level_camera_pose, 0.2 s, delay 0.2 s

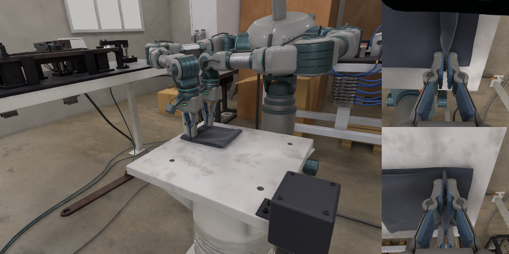R -15 299 719, 2 100 9, -84 -3 55, 3. L 47 299 808, -7 100 -6, -83 -3 55, 3. Base. Camera 987, -2 36 93, 100 7 0
R496575430502600509416497555003 L512575452493600494417497555003 B500500500

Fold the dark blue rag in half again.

R496575429502600509416497555000 L512575452493600494417497555000
